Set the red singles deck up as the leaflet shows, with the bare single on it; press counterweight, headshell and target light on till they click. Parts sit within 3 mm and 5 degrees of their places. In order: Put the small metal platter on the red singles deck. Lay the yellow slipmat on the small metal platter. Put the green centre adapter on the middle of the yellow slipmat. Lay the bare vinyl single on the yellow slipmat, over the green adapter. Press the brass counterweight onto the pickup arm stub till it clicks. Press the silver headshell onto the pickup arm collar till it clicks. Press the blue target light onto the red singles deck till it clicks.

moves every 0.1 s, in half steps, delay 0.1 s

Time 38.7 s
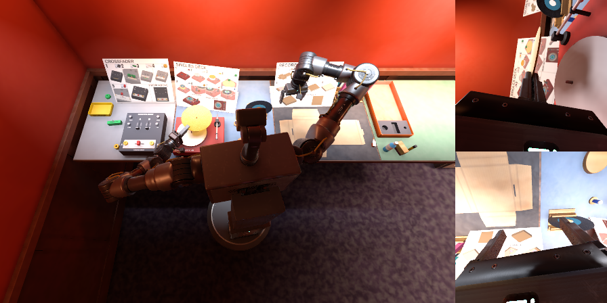C566 R588755445500600500402500480110e640678415 L441776413559502581495600502002e369746310

L474552445497476497500
L479552451497478497500
L481554462497484497500
L486552472499488497500
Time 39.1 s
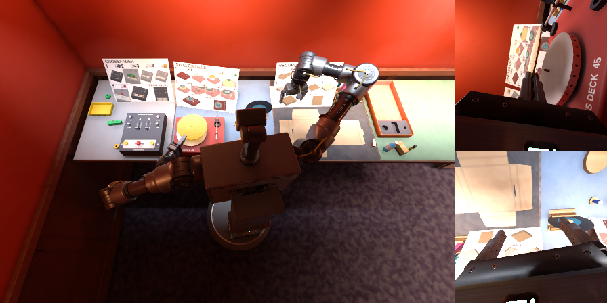C566 R588755445500600500402500480110e640678415 L435787401544503590498600498002e371747302

L492534487
L497514495500496500500
hold
hold
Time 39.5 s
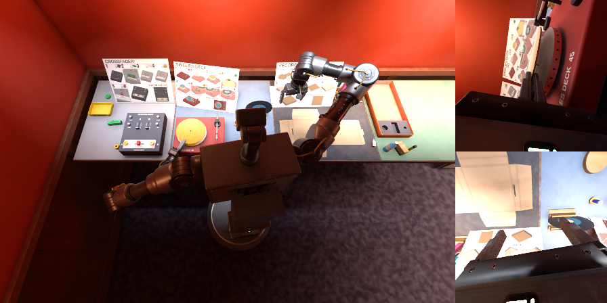C566 R588755445500600500402500480110e640678415 L434793399540503592498600497002e374751299

hold
L502506501498500499500e497500508
L504512501
L504516501496500501500
L504516501
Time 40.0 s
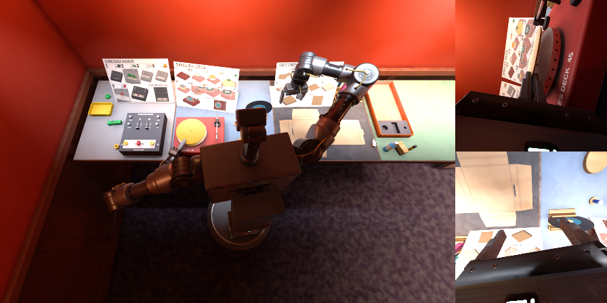C566 R588755445500600500402500480110e640678415 L434794399539504592498600496002e374752300

L502510501
hold
L500500500
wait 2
L500496500498500499514
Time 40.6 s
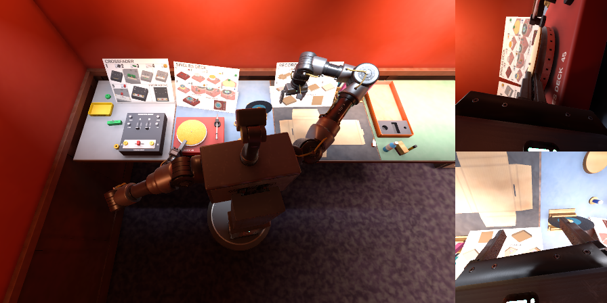C566 R588755445500600500402500480110e640678415 L434797399539506592498600495002e374753300

L500494500498500499507
L500494500
L499498497
L496502488
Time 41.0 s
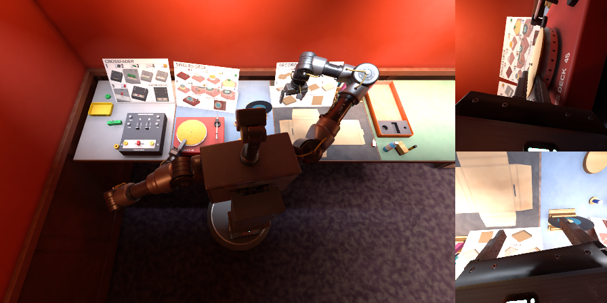C566 R588755445500600500402500480110e640678415 L435795399539506592498600494015e374752300

L491498478
L489498471
L489498471
L489494469
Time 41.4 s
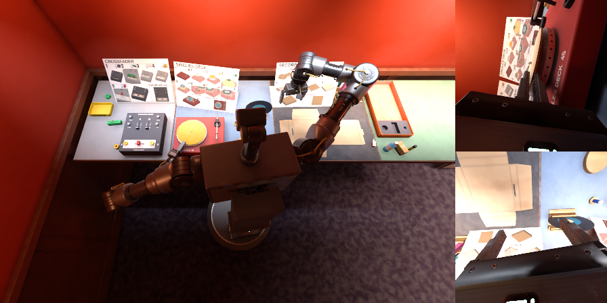C566 R588755445500600500402500480110e640678415 L433795396539506592498600494008e373749298

L487490468
L493492478
L497496490
hold
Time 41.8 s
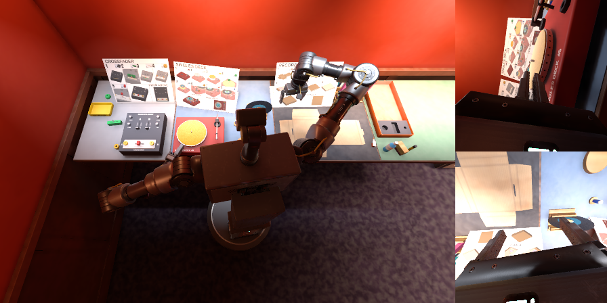C566 R588755445500600500402500480110e640678415 L431794390539506592498600494008e371744297

hold
B500500501
B500500510
B500500525
L499500497 B500500543
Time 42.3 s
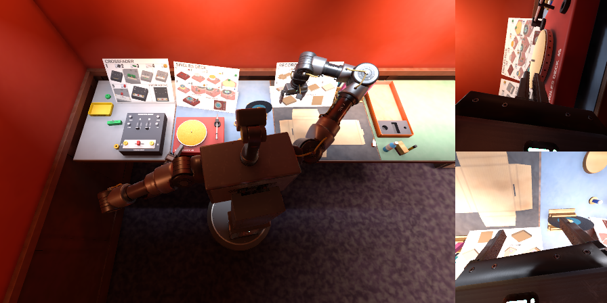C566 R588755445500600500402500480110e639678416 L431794390539506592498600494008e371744295

R494498500 B500500556
B500500565
B500500566
R500500500 L499500497 B500500563
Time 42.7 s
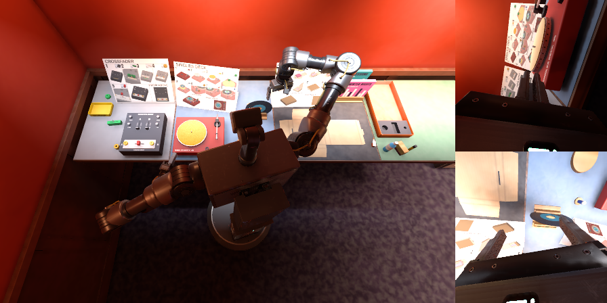C566 R566755453500600500407500465110e622678433 L420794374524506597499600494008e376744272

B501500554
L502500501 B501500540
R502500501 B501500522
R504502501
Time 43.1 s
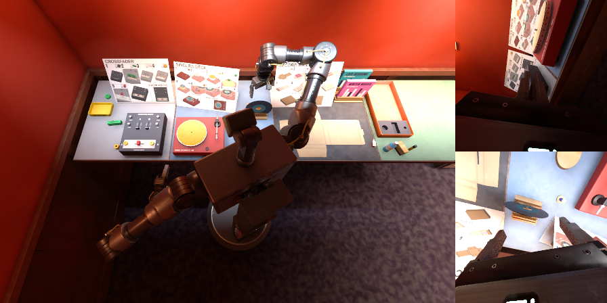C566 R544755458500600500413500450110e602678447 L412794356509506599500600494008e385744249

R506500500 L501498503
hold
hold
L500500500
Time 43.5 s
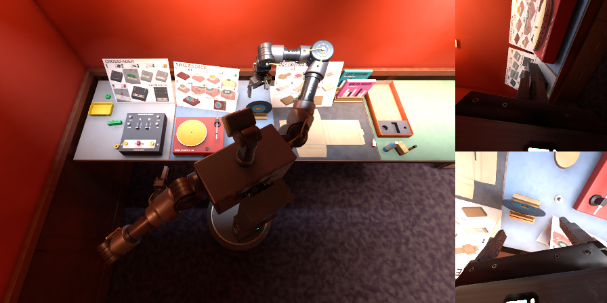C566 R542755459500600500414500449110e601678448 L411794355507506600500600494008e386744247

hold
hold
hold
L473492516496494511500
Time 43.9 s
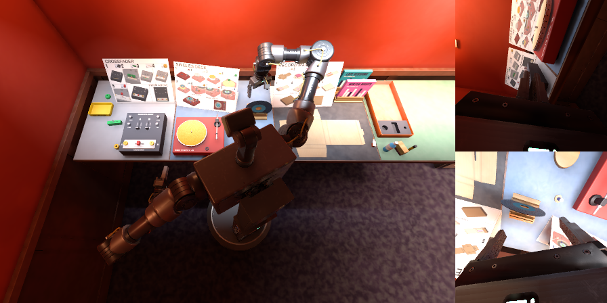C566 R542755459500600500414500449110e601678448 L411794355507506600500600494008e386744248

L445482532492488523500
L425476542490482530500
L420474543488480534500
L421472541488480534500
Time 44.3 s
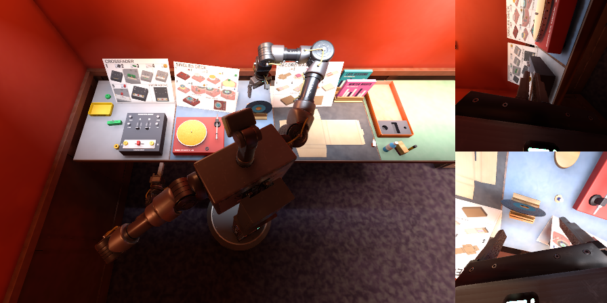C566 R542755459500600500414500449110e601678448 L403791360499510599489599490008e384742249

L425472540489482532500
L433476535490482528500
L439478532490482524500
L436476533489480526500
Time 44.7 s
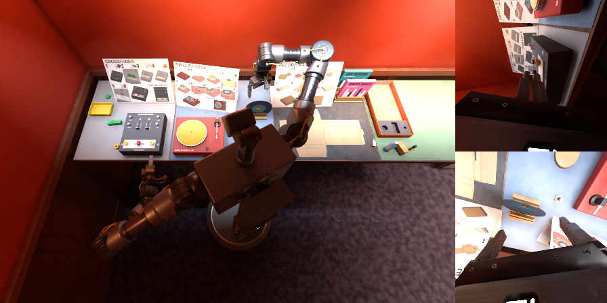C566 R542755459500600500414500449110e601678448 L388786369484515597469593480008e381741253

L431470536487478527500
L434472533487478525500
L440472528489480521512
L440472528486478523500
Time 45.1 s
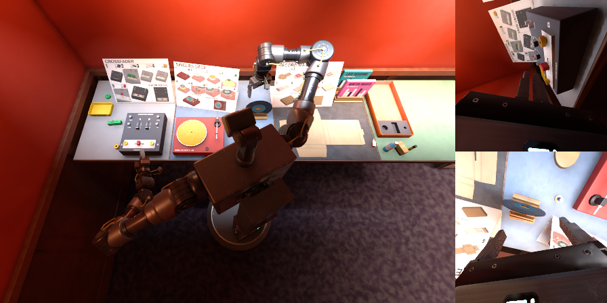C566 R542755459500600500414500449110e601678448 L375781376467519593457584468008e380743256

L437470531484476522530
L442472529485476520500
L445474526485476518527
L445472526483476518500e495528547
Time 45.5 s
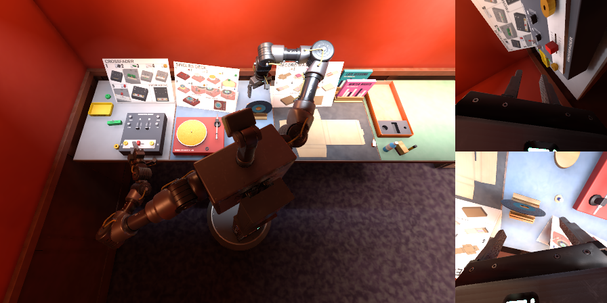C566 R542755459500600500414500449110e601678448 L363775382451521584451573453039e379748263

L444470523483476518500e495528553
L463478517490482511500e493514540
Le490498522
Le488482511
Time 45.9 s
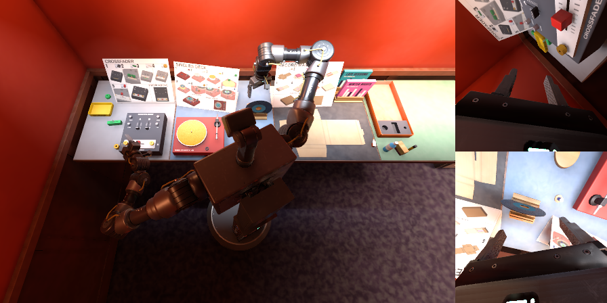C566 R542755459500600500414500449110e601678448 L354771386437522574451563440056e378753271

L490492503497496503503
L471482511491486508500
L453476520484478509500
L443468525480472508500e496524575
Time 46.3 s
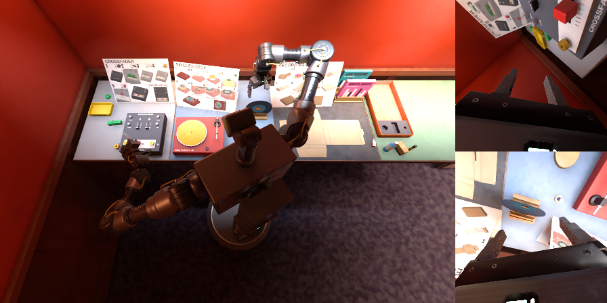C566 R542755459500600500414500449110e601678448 L352769387434522572452561437056e377752275

L443464525480472508500e493518582
L450468523482474504500e493512584
L451470519482474502500e491498588
L451466521479472499500e485476594
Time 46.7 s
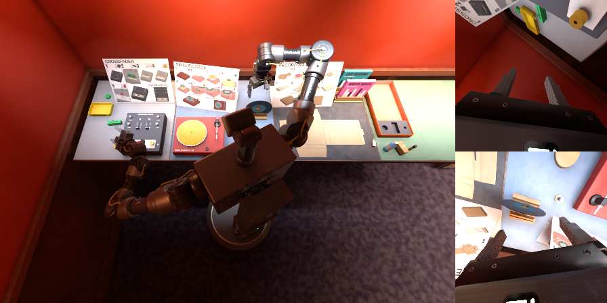C566 R542755459500600500414500449110e601678448 L341763392421526555461549422059e376756290

L451464519478472497500
L456466517481474494500
L461468514482476490500
L466468514482478485500
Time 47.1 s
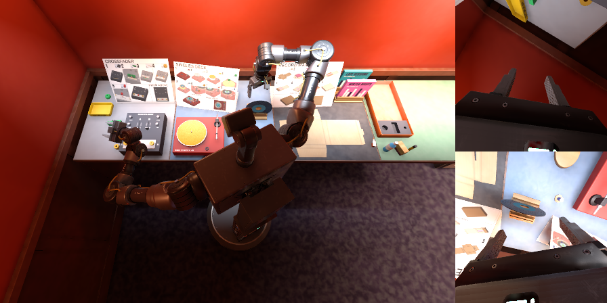C566 R542755459500600500414500449110e601678448 L331756397412534534479537409059e373750307

L468468514480480483500
L471468516481484481500
L475470517482486477500
L480472516485490476500
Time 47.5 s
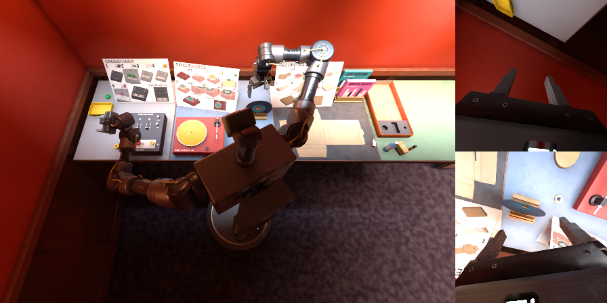C566 R542755459500600500414500449110e601678448 L324750400413547516496526403059e375747321

L480472514486494474500
L483472513484496471500
L485472512487500470500
L489476513489504471500
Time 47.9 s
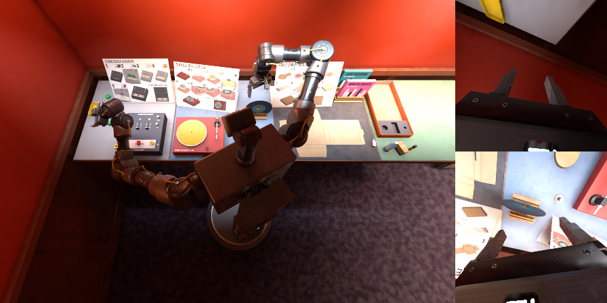C566 R542755459500600500414500449110e601678448 L320744403422563506504514401059e379744335

L492478512491508471500
L496478513491512471500
L498478512491514471500
L501480511492516474500
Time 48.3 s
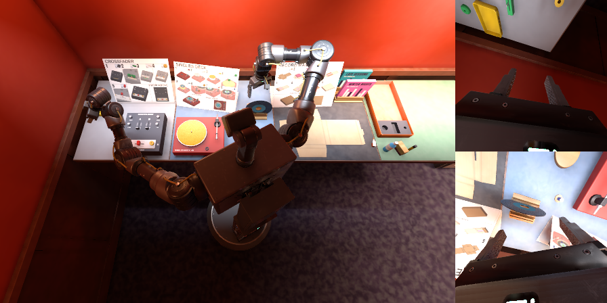C566 R542755459500600500414500449110e601678448 L318740406437578504502506400059e382737346

L502480511492520474500
L504480512493524472500
L505480510494526473500
L507482511494526473500
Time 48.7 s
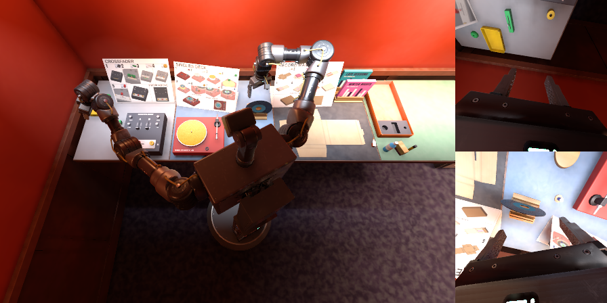C566 R542755459500600500414500449110e601678448 L318736408453588506489501401059e385728354

L506486508496520480500
hold
hold
hold
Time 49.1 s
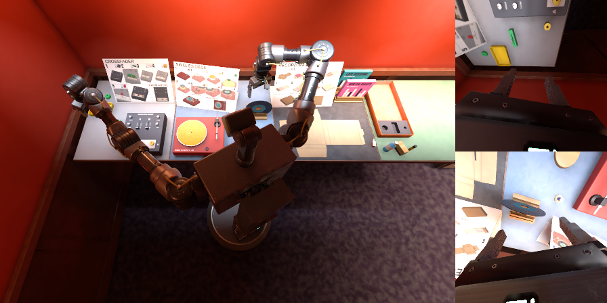C566 R542755459500600500414500449110e601678448 L319733410467594509475500403059e386719358

hold
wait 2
L501500498
hold
hold
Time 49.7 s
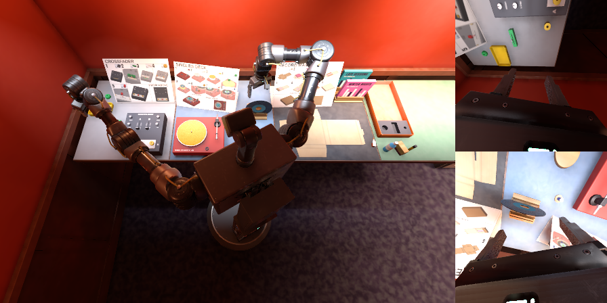C566 R542755459500600500414500449110e601678448 L319733410467594509476500403059e386719358

hold
L509506510501510511500
L521514520503518522500
L532524525504522527500
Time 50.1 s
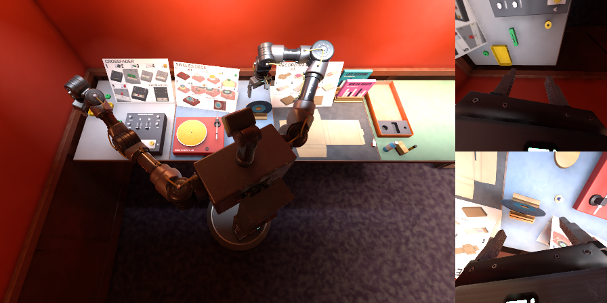C566 R542755459500600500414500449110e601678448 L320734411463592510472500404059e386721357

L534522524504522527500
L537522523504522527500
L541522522504522527500
L542520520502522524500
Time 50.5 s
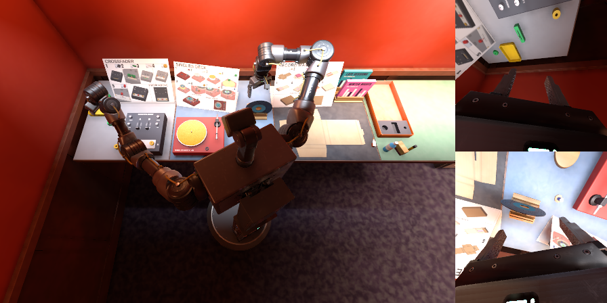C566 R542755459500600500414500449110e601678448 L327738415449584520458496409059e388738354

L545518517501520522500
L547518516501520522500
L551520517501522523500
L556522517499524523500
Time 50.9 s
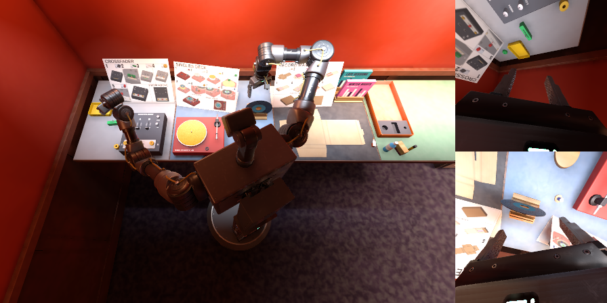C566 R542755459500600500414500449110e601678448 L337742419440574529447489416059e390750349

L557524517499524523500
L556522515499522521500
L552520514500522519500
L556516515500522519500
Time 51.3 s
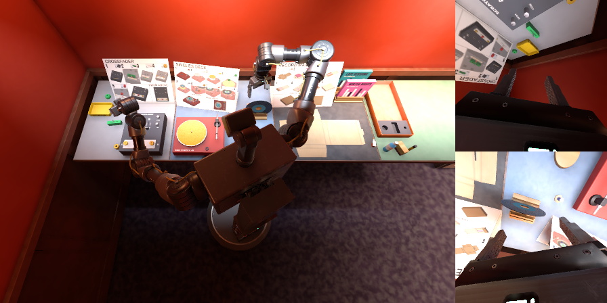C566 R542755459500600500414500449110e601678448 L348746422434565539437480425059e392760343

L562516517499524521500
L566516516497524520500
L565516514497524520500
L561514512498522518500
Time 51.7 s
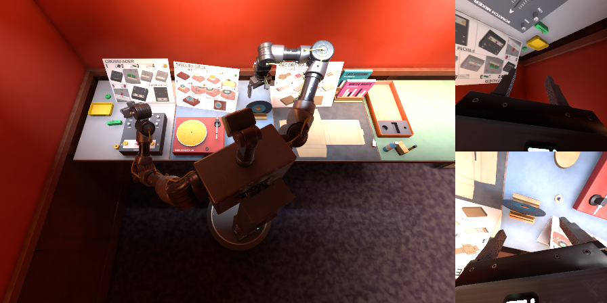C566 R542755459500600500414500449110e601678448 L361750425433556549429469437059e392765336

L558514511499522516500
L561516512497524516500
L567518514496526518500
L569516515498526518500
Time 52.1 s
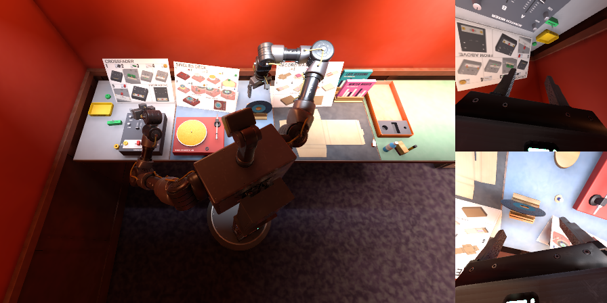C566 R542755459500600500414500449110e601678448 L371752427434549557425461447059e390766331

L565514514498526518500
L562514510497524516500
L563514508497524516500
L566514510497528516500
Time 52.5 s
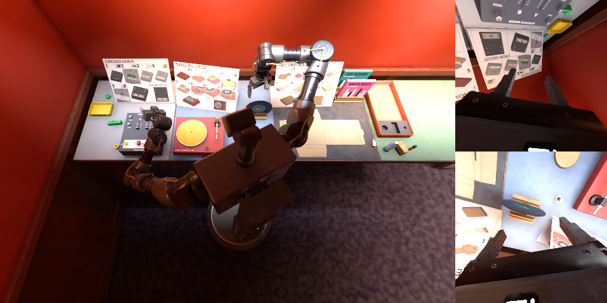C566 R542755459500600500414500449110e601678448 L386756429440541568422449463059e386762328

L571514514497530516500
L569512515497530516500
L563510513497528514500
L561514512497528514500
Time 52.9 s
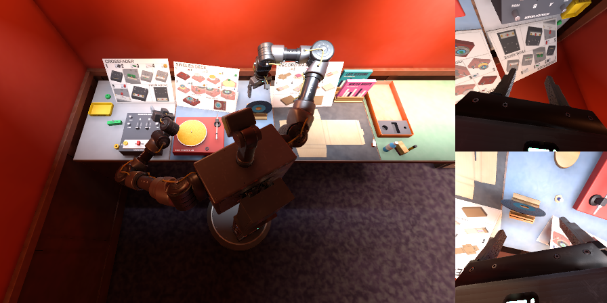C566 R542755459500600500414500449110e601678448 L399758432450536578423440479059e380754328

L561514514497528514500
L561512514497530514500
L563512513496534513500
L561510512497534514500e499494504
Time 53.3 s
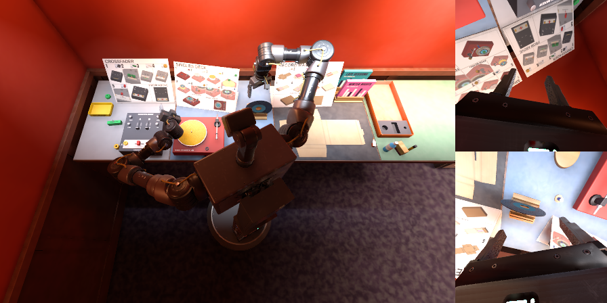C566 R542755459500600500414500449110e601678448 L411761434463534587427432495059e376742332

L554508510497532514500e499492504
L534504505499520508500
hold
L504500501500502500500
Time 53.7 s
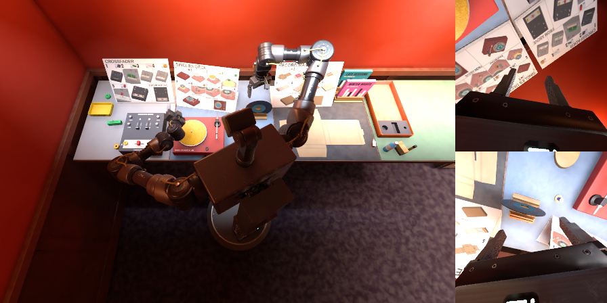C566 R542755459500600500414500449110e601678448 L420762436476532591432427508059e376741333

hold
hold
hold
B500500502
B500500509
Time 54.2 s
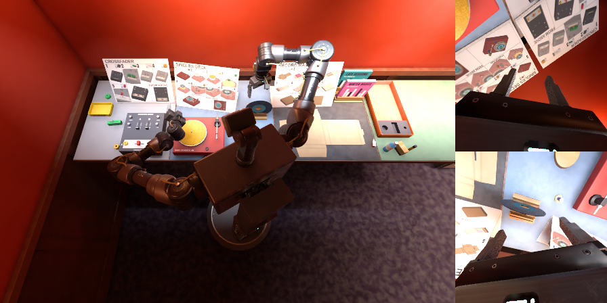C566 R542755459500600500414500449110e601678448 L420762436476532592433427509059e376741333

B500500519
B500500529
R496498499 L495500496 B500500537
R496498499 B500500546
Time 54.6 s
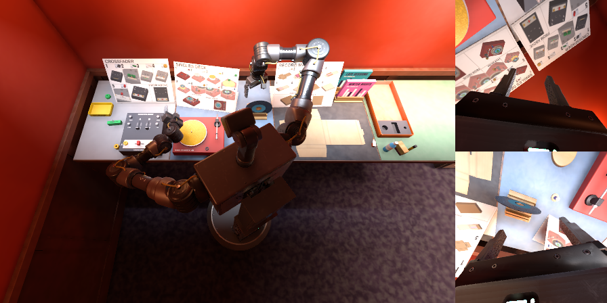C566 R535755460500600500417500445110e594678452 L415762431472532590432427505059e376741325

R496500499 L497500497 B500500555
B500500562
B500500568
L499500497 B500500574
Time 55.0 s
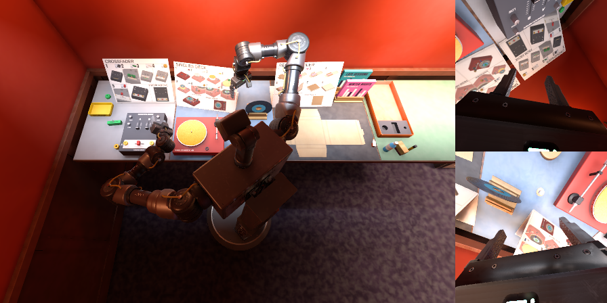C566 R513755460500600500426500433110e572678461 L398762412458532585432427495059e376741302

B500500577
R499498497 B500500580
B500500582
B500500584
